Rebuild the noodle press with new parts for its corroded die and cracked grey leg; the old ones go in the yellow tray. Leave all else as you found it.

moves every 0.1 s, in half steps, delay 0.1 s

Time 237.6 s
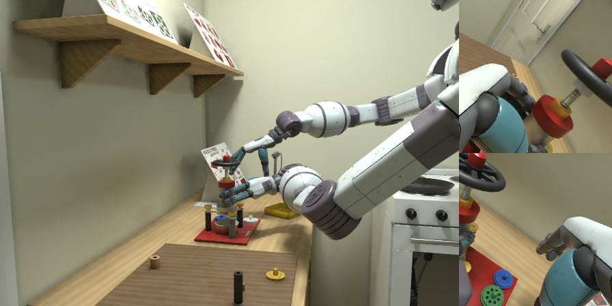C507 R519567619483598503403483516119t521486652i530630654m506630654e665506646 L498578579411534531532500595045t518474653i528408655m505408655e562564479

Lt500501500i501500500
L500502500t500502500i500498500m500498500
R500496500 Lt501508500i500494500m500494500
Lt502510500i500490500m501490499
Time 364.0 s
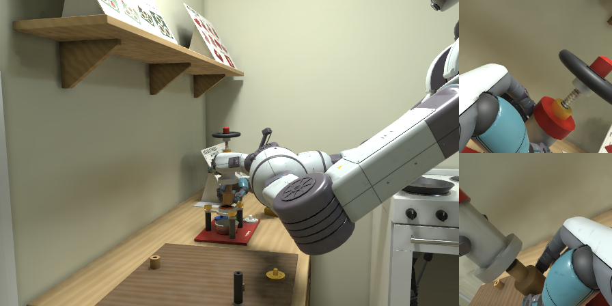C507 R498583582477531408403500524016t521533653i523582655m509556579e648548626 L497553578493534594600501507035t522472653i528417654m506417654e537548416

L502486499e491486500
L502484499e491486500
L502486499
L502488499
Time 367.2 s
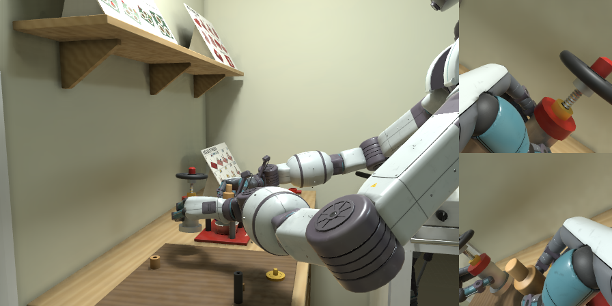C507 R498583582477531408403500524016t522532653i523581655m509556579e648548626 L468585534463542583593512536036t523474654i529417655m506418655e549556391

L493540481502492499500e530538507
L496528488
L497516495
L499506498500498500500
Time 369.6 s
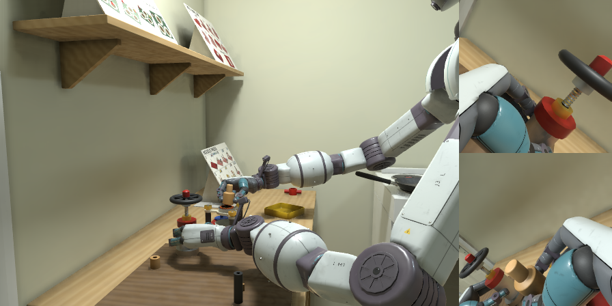C507 R498583582477531408403500524016t521532653i524581654m509556579e648548626 L466600531460536584591506541036t524474654i529417655m506418655e568576397

L501508497e503504501
L501510497e503504501
L499496498
L499496498
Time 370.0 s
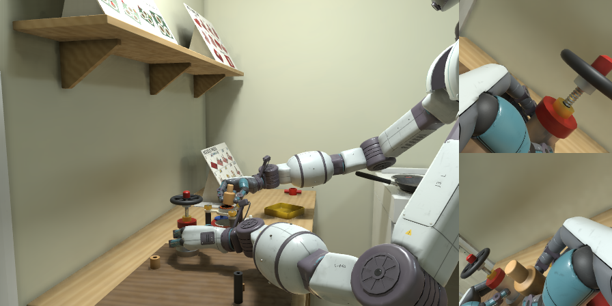C507 R499583582477531408403500524016t520532653i524581654m509556579e648548626 L466600531460536584591507540036t525474654i529417655m506418655e568576397

Rt502511498i501490498
hold
Lt502470492m501509496
hold
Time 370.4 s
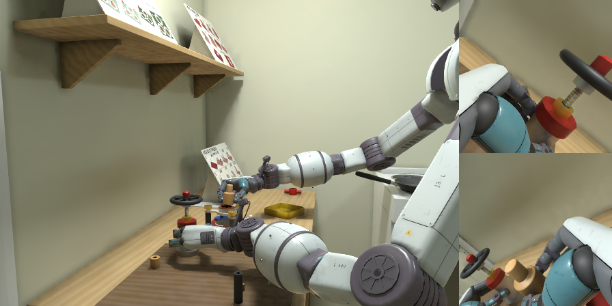C507 R499583582477531408403500524016t521532653i523581655m509556579e648548626 L466600531460536584591507540036t525474654i529417655m506418655e568576397

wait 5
Lt502472493i500516495m500509497
Lt502474494i500515496m500508498
L500500500t501488498i500507498m500504499
Lt501500500i500500501m501500500
Lt500501500i500499500m500499500
hold
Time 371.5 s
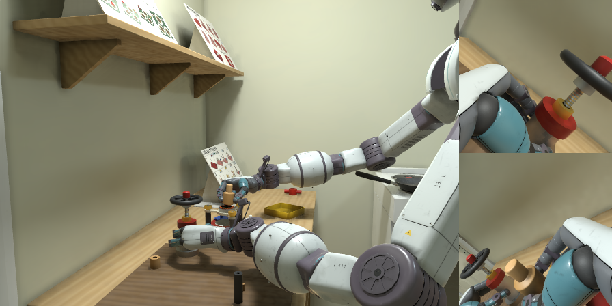C507 R499583582477531408403500524016t522532653i523581655m509556579e648548626 L466600531460536584591506541040t525476654i529416656m507417655e568576397

Li500499499m500499499
Lt500500499i500499500m500498500
Lt500504500i500494500m500494500
Lt498507500i500489500m500490500
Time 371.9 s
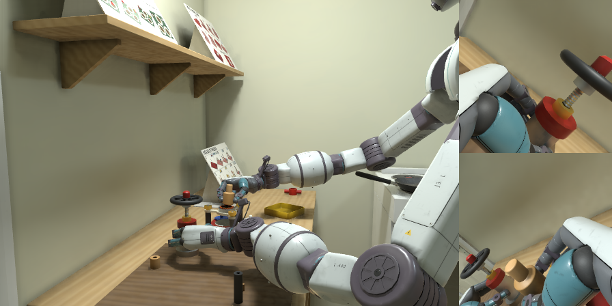C507 R499583582477531408403500524016t522532653i523581655m509556579e648548626 L466600531460536584591506541043t525478653i529413655m506414655e568576397

Lt498508500i500488500m500489500
Lt498508500i501490500m500489500
Lt498508500i501491500m499489500
Lt499509500i500490500m499489500
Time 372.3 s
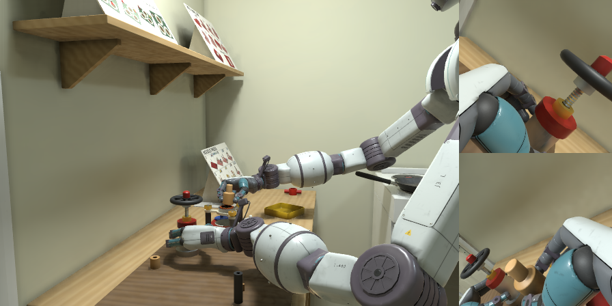C507 R499583582477531408403500524016t522532653i523581655m509556579e648548626 L466600531460536584591506541065t523486654i530401655m506401655e568576397

Lt499510499i500490499m500489499
Li500492499m500492499
Lt500504500m500495500
Lt500500501i500498500
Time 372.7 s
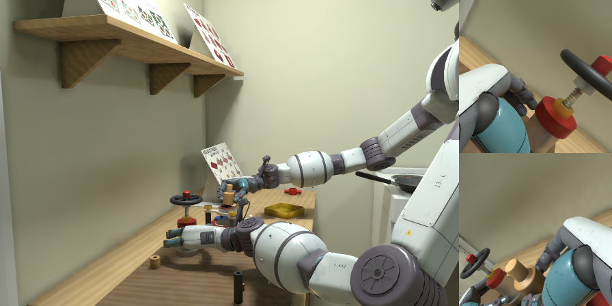C507 R499583582477531408403500524016t522532653i523581655m509556579e648548626 L466600531460536584591506541088t521497653i530389654m506388654e568576397

Lt500499500
Lt500499500
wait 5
L498500501
hold
hold
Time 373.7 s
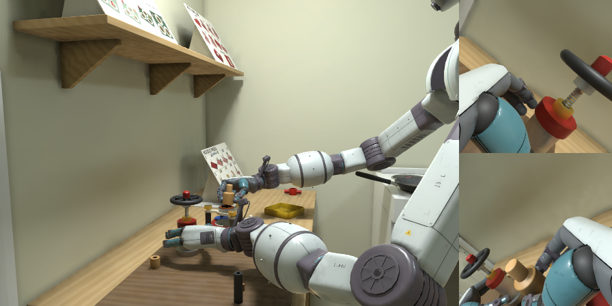C507 R499583582477531408403500524016t522532653i523581655m509556579e648548626 L466600531460536584591506541088t521496653i530388654m506387655e568576397

L503500496
L510494484
L518488466
L526478446e512484440
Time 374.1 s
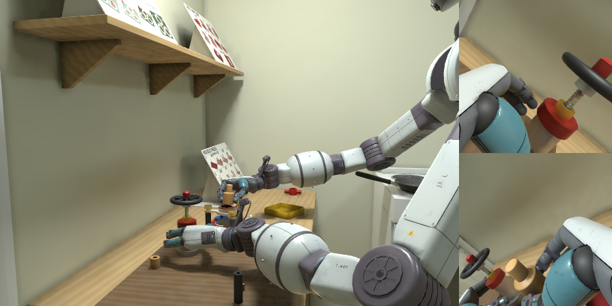C507 R499583582477531408403500524016t522532653i523581655m509556579e648548626 L467599529460536584591506541088t521496653i530388654m506387655e569576396

L533474436e515478427
L532472439e515476429
L532472448500502500500i500501500e513474437
L527470461493510499500m500501500
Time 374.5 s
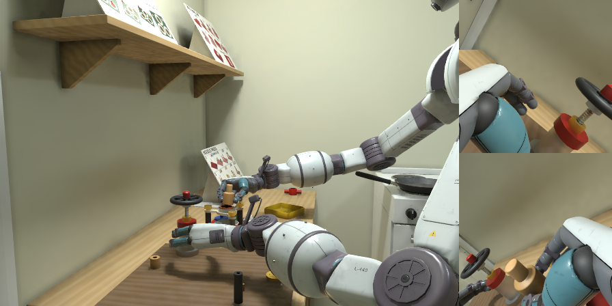C507 R499583582477531408403500524016t521532653i523581655m509556579e648548626 L475593515460536584591506541088t521496653i530388654m506387655e572571379

L525468474485518497500t500499500
L522466486479522495500t500496500i500503500
L522466495478524496500t500499500i500501500m500501500
Rt501512498i501488497 L522468500478524496500
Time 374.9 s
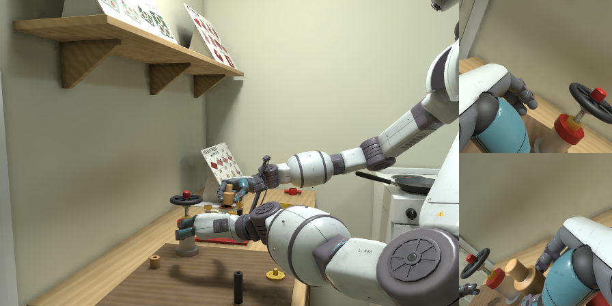C507 R499583582477531408403500524015t521533653i523581655m509556579e648548626 L480587511471546584595508529085t522494653i530390654m506388655e568561370

L522468500478524496500t499500500m500502500
L522466500478524496500t500499500
L523466502478524496500i500501500e453416479
L524466503478524493500
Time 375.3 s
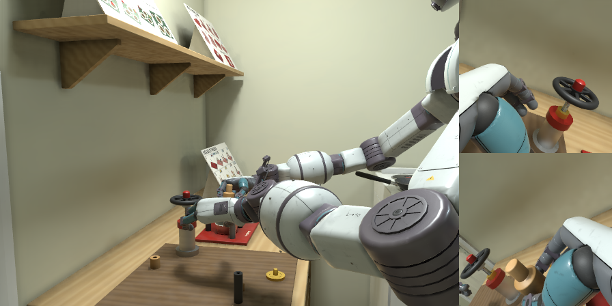C507 R499583582477531408403500524015t521533653i523581655m509556579e648548626 L486581511485560579599509512084t521494653i530390654m506390655e559546364

L521466502478524493500t500499500m500501500
L522468504477526494500
L522468504478526496500t500499500i500501500
L522466507478524496500
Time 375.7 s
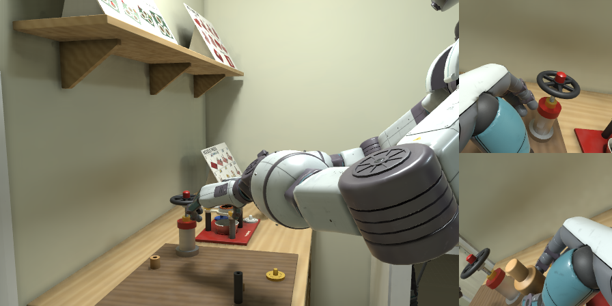C507 R499583582477531408403500524015t521533653i523581655m509556579e648548626 L491575511500572570600506493082t521493653i530391654m506391655e551530361

L522466513478524496500t500499500i500502500m500501500
L523468522479524497500t500495500i500504500m500502499
L520470530478524500500t500499500i500502500m500501500
L518472540479524504500t500497500i500503500m500501500e457466544
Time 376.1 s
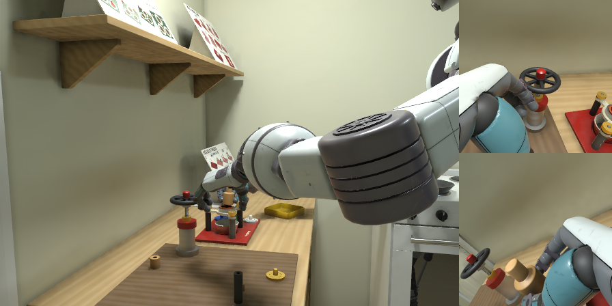C507 R499583582477531408403500524015t521533653i523581655m509556579e648548626 L497569515513583555597502474077t521491653i530394654m506392654e542518365

L517472550479524508500t500499500i500501500m500502500e457470551
L514474558481524512500t500497500i500502500m500501500e457478560
L512472563483524511500t500491500i500506500m500503500e458480567
L513476565482524509500t500499500i500501500e459478573
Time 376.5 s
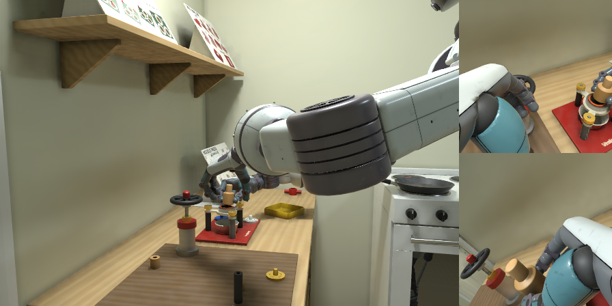C507 R499583582477531408403500524015t522533653i523581655m509556579e648548626 L501564526516590540590503457071t521487653i530397654m506394654e533513378

L512472568481524512500t500495500i500504500m500503500e460476576
L514474567481524512500t500502500i500498500e463474577
L515478564483522511500t500501500i500500501e465474576
L512478563483522511500i500499500m500502500e469472576
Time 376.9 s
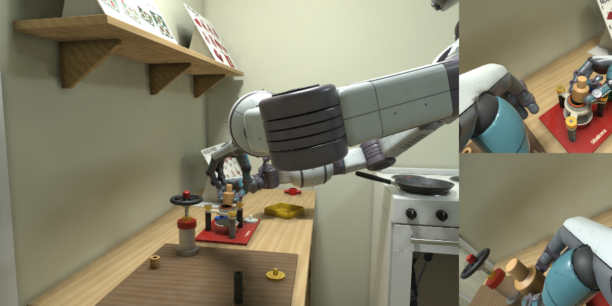C507 R499583582477531408403500524015t521533653i523581655m509556579e648548626 L503558539514596525581504442068t521486653i530398655m506397654e525507394

L511480562483524511500t500499500i500502500e473470579
L510478564483524511500t500497500i500501500m500501500
L510482567483522511500t501490499i500505499m500503499
Rt501513497i502488497 L504486570486522512500t500499500i500501500m500501500
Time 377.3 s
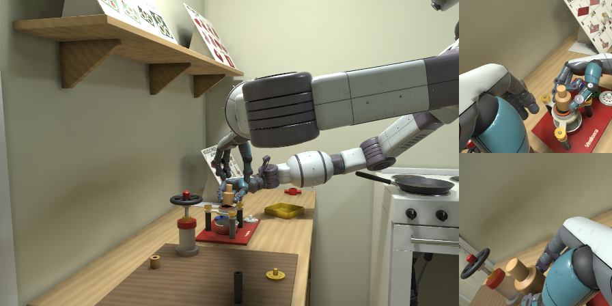C507 R499583582477531408403500524015t522533653i523581655m509556579e648548626 L505555551510599512571502430065t521484653i530399655m506398654e521503407

L495492570488522511500t500493500i500506500m500504500
L485502573491520509500t499503500i500499500m500501500e490482581
L477508574495518507500i500499500m500501500
L475510569496514506500i500498500
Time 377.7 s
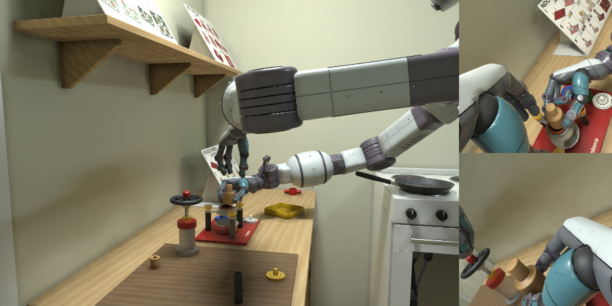C507 R499583582477531408403500524015t522533653i523581655m509556579e648548626 L503554565504600503559499419058t521480653i530403654m506401654e518498425

L477508557496512506500
L483506542498510505500
L491504527500506504500
L496502513
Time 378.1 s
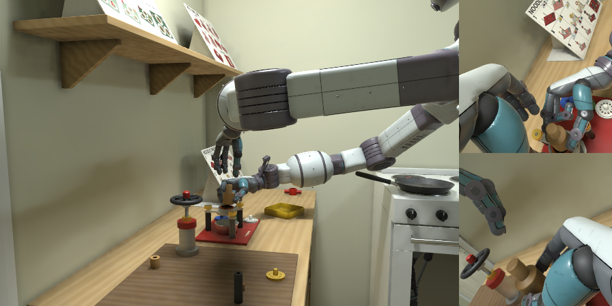C507 R499583582477531408403500524015t522533653i523581655m509556579e648548626 L499556577501600499552499414061t521483653i530401655m506401654e518498439

hold
hold
hold
L501510502t500498500i500501500
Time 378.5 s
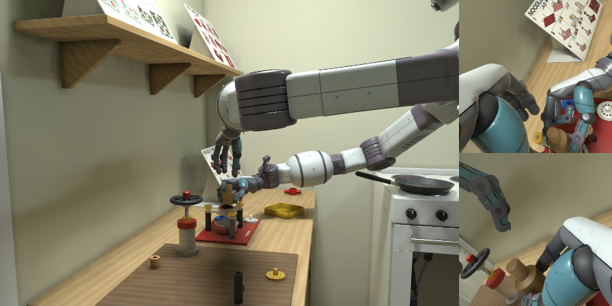C507 R499583582477531408403500524015t522533653i523581655m509556579e648548626 L499556578500600500552500414061t521483653i530401655m506401654e518498440

L502520504t501493500i500504500m500502500
L504532507500502500500t500498500i500501500m500501500
L503538510t500497500i500504500m500504500e502514508
L504542512i500501500m500501500e504514512
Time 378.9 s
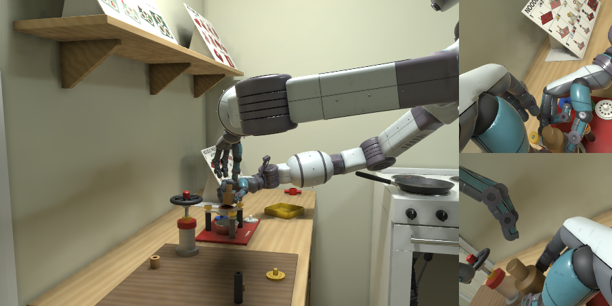C507 R499583582477531408403500524015t521533653i523581655m509556579e648548626 L499562579500600500551500414055t521479653i530404655m506403654e518501441

L504540512t500492499i500506499m500502499
L505534509t500499500i500502500m500502500
L505532504t500499500i500503500m500504500
L502522504m500504501
